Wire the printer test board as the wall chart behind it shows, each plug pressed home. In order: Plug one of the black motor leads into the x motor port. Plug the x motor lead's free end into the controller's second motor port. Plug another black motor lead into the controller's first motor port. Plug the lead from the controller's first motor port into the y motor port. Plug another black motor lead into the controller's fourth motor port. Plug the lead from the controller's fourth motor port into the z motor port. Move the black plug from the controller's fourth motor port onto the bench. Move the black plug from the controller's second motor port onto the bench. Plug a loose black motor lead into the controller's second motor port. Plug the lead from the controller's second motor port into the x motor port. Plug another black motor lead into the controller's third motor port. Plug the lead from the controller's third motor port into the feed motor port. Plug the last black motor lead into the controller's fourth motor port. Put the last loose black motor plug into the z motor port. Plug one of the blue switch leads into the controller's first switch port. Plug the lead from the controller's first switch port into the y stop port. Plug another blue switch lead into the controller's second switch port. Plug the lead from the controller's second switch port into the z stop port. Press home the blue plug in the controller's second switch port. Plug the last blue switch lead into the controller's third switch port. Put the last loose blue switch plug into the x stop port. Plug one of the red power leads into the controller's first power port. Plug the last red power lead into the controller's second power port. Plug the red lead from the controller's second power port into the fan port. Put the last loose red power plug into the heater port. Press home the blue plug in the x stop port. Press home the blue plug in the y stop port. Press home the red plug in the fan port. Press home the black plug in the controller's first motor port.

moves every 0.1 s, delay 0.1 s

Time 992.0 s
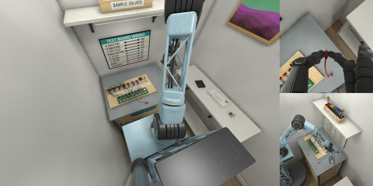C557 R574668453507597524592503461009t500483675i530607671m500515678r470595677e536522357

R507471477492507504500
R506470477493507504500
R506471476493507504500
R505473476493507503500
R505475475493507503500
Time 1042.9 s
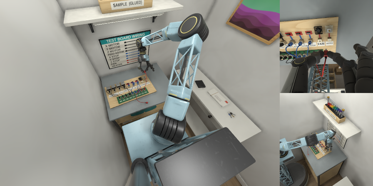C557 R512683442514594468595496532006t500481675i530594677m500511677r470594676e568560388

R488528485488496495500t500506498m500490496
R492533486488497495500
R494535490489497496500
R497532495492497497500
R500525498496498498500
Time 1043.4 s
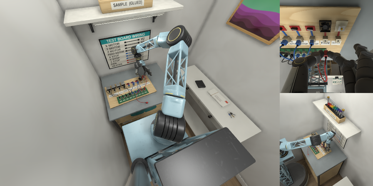C557 R508697436523585453592496538006t500481675i530594677m500511677r470594676e561574397

R501518500498499499500
R501511501499500499500
hold
hold
hold
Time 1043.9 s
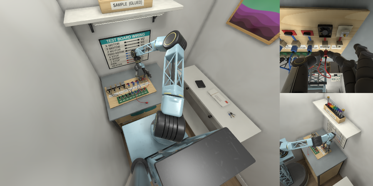C557 R509704436525583450592496539006t500481675i530594677m500511677r470594676e557582401

hold
hold
R498501498
R497503497499499500500
R498504498
R499504499e495501501
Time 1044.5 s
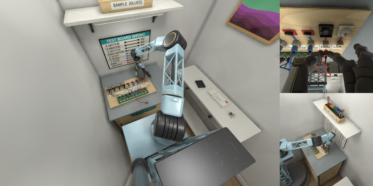C557 R508705435525583450592496540006t500481675i530594677m500511677r470594676e557583401

R499503499
R499502499
R500503499
R500503499
R500503500
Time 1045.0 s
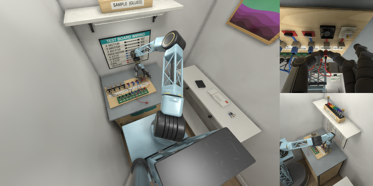C557 R508706435525583450592496540006t500481675i530594677m500511677r470594676e556583401

R500503500
R500503500
R500503500
Rt500507497m500487494
R500502499t500509497m500484493
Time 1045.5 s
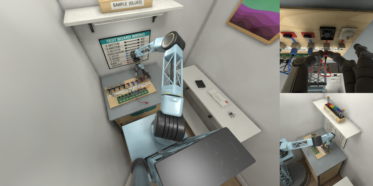C557 R508707435525583450592496540006t500481675i530594677m500511677r470594676e556584402

Rt500511496m500482492
Rt500513495m500480490
Rt500514494m500477489
Rt500515494m500476488
hold
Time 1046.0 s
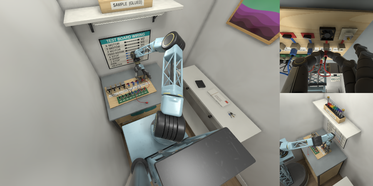C557 R508708435526583450592496540005t500482675i530594677m500510677r470594676e556584401

R499500499t500510496m500484493
Rt500502499m500496498
Rt500499500m500501500
hold
Rt500499500
Rt500499500m500500499
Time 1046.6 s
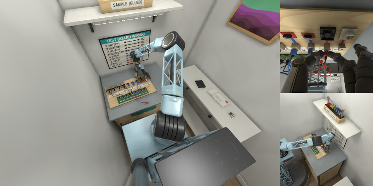C557 R508708435525583450592496540009t500481675i530594677m500513677r470594676e556584401

Rt500496500i500502499m500503500r500502499
Rt500495500m500504500
Rt500497500
Rt500499500
Rt500501500i500513493m500503500r500512494
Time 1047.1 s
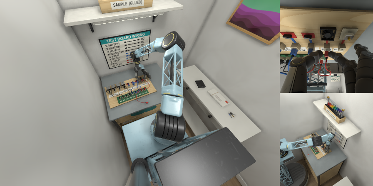C557 R508708435525583450592496540016t500476675i530596676m500516677r470596675e556584401

R500500500501500501500i500517490m500503500r500518490
R501499500502500502500i500516490r500518489
R502498499504500503500i500514490m500502501r500515490
R502497498504500504500i500511491r500510493
R502497497503500504500i500508493r500507494
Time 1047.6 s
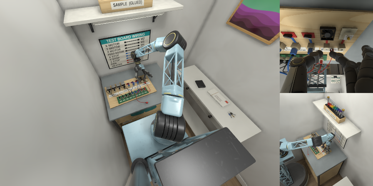C557 R508707435523585452592497540019t500477675i530615665m500519678r470616664e558582400

R502498498502500503500i500505496r500504496
Rr500503497
Ri500502499
hold
hold
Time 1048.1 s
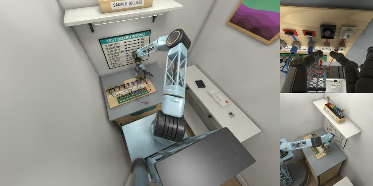C557 R508707434520587455592499540020t500477675i530624657m500520678r470624657e561579399

R498490503503500499500t500498501m500502500r500501500
R495481506505499497500
R495475507509499494500
R498477507512499492500t500499500
R502481504514498493500
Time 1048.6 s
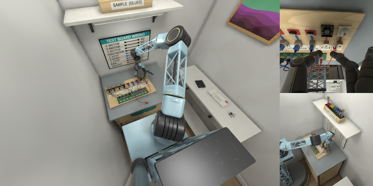C557 R507701436524589461591493540023t500476676i530625657m500522678r470625657e559573397

R507488501514497493500
R510493499515496493500
R510495499515496493500
R510495498515496494500
R512496498515496494500
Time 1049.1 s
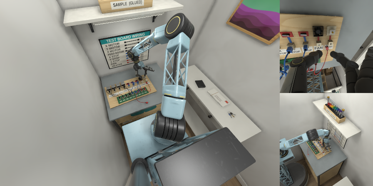C557 R511694438538592489586469540024t500475676i530625657m500522678r470625657e552554388

R511498498515496494500
R510500497516496495500
R508501497515495499500
R508501496515493502500
R509502496514492504500
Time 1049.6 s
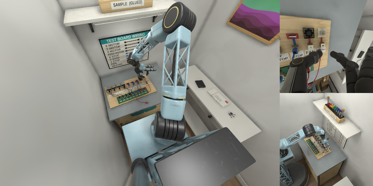C557 R517694438543589517581454536024t500475676i530625657m500522678r470625657e547543380

R507503496514492504500
R508504496514492504500
R507505495514492505500
R507506493514492505500
R506506493514492505500
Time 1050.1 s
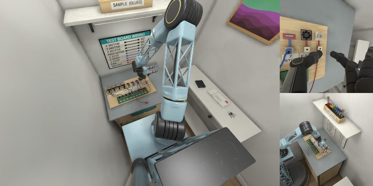C557 R520696436532584544580451536024t500475676i530625657m500522678r470625657e547537375

R505506493512492508500
R505506492509492511500
R507505491507492513500
R507505491506492513500
R507506491506491514500
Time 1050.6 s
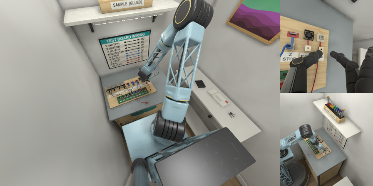C557 R522698433514579560581457538024t500475676i530625657m500522678r470625657e559539374

R507507492506491514500e561520496
R508508493506491515500
R506509495506492515500
R505510497505492515500
R503510499503492515500
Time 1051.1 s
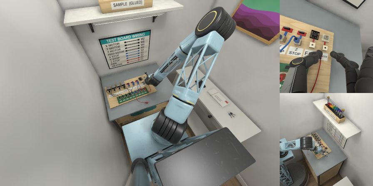C557 R525703428484572567584474548024t500475676i530625657m500522678r470625657e595554371

R501511500502492516500
R500511501501493516500
R501510501501494514500
R500509501501494512500
R500507501501496509500
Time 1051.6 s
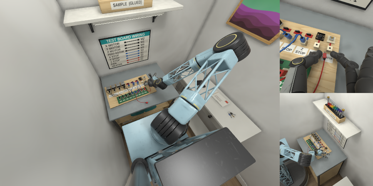C557 R524708428459564565581494558024t500475676i530625657m500522678r470625657e623575362

R501505501501497507500
hold
hold
hold
hold
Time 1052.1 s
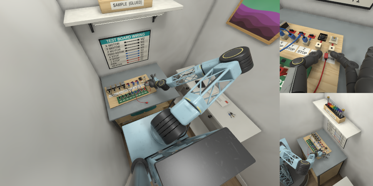C557 R523709428451560564579500561024t500475676i530625657m500522678r470625657e630582358

hold
Re498498501
Re492492506
Re484485511
Re479481513
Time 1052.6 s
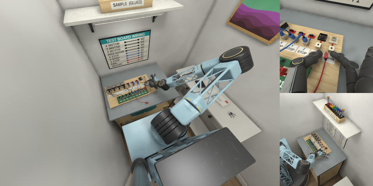C557 R524710428451560564579500561024t500475676i530625657m500522678r470625657e628579360

Re477480514
Re475480514
Re474480514
Re472481514
Re471481514
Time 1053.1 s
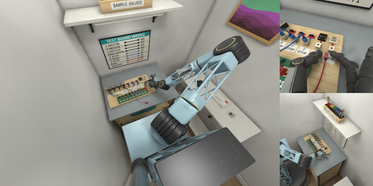C557 R524710428451560564579500561024t500475676i530625657m500522678r470625657e616570367

R500500500e470482514
Re469483514
Re468484514
Re476488510
hold
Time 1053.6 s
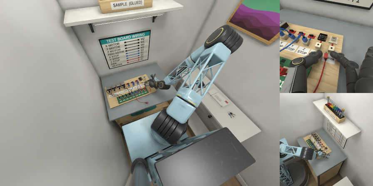C557 R524710428451560564579500561024t500475676i530625657m500522678r470625657e604563372

hold
hold
hold
R500505499500501501500t500501500m500499500
R500510498500502502500
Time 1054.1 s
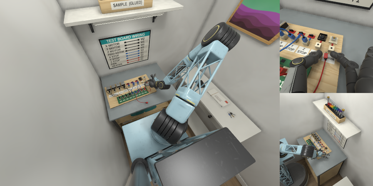C557 R524710428451560564579500561024t500475676i530625657m500522678r470625657e601561373

R500513498
R500512499500501501500t500502500m500498500
R500510499t500503499i500499500m500495498r500499500
R501508500t500501500i500500499m500499500r500500499
R501504500i500501499r500501499
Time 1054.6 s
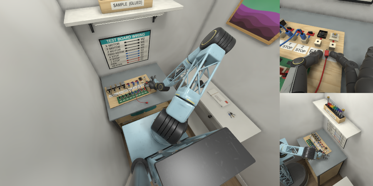C557 R524715427451559565581502559019t500477676i530624658m500520678r470624658e603568376

Rt500503501m500498501
Rt500504500m500495500
Rt500505500
Rt500506500m500495500
Rm500495500
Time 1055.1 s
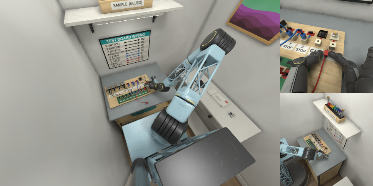C557 R524715427451558565580502559014t500479676i530625657m500516678r470625656e604569376

Rt500502499m500498499
Rt500508496i500496503m500490495r500496503
Rt500515494i500493506m500481491r500493506
Rt500519492i500493506m500476488r500493506
Ri500492506m500478489r500492506
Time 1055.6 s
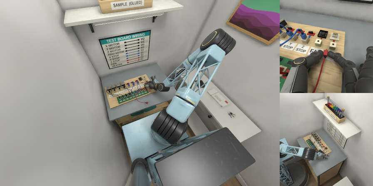C557 R523715427450558564580503560010t500479676i530621660m500512677r470621660e604569376

Ri500492506r500492506
Ri500492506r500492506
Ri500492505r500492505
Ri500492505r500492505
Ri500492505r500492505
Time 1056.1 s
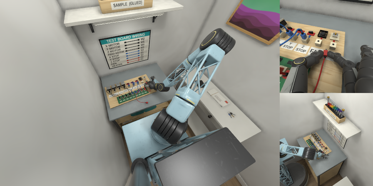C557 R523715427451558565580502559009t500480676i530609669m500512677r470614665e604569376

Ri500492505r500492505
R502503502
R502501502i500497501r500492505
R501496502
R500490502t500518493i500499500r500492505
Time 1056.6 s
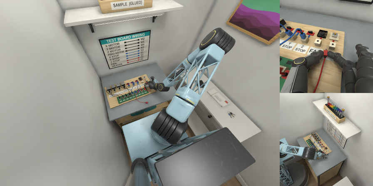C557 R524715427452559565581501559008t500481675i530599675m500512677r470609669e602567376

R500485504500498501500t500517493i500497501m500477489r500492505
R501485506500494501500t500512496i500496502m500483493r500491504
R501488511501489500500t500507498i500496502m500490496r500492504
R502493515501486500500i500498501m500488495
R502498516501486501500t500509497m500485494e526512486
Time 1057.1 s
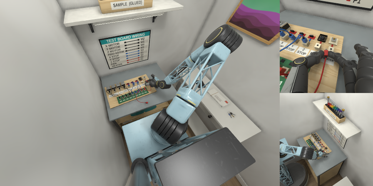C557 R524709431445558560574500567009t500482676i530595677m500514678r470596676e608564370

R504501514501488501500t500511495m500482492
R503502510501492500500t500513495m500480491
Rt500514494m500478489
R501500501500499500500t500509496m500485493r500499500
Rt500506498i500499500m500489496
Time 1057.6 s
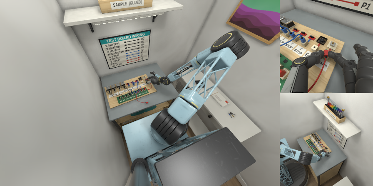C557 R525709435437558552564500577008t500482675i530594677m500513678r470594677e615568366

hold
Ri500501500
Rr500501500
R499501500t500505498m500491496
R499503500t500504499i500500499m500493497r500501499
R499504500t500503499i500503498m500494498r500503498
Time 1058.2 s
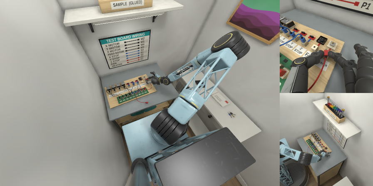C557 R525709436437558552563500577009t500481675i530595677m500514678r470594676e615568366

R500503500i500506497m500495498r500506497
R500502501t500503499i500508496r500509496
R500503501t500502499i500509496m500496498r500509496
Ri500508496r500507496
R500503500t500503499m500495499
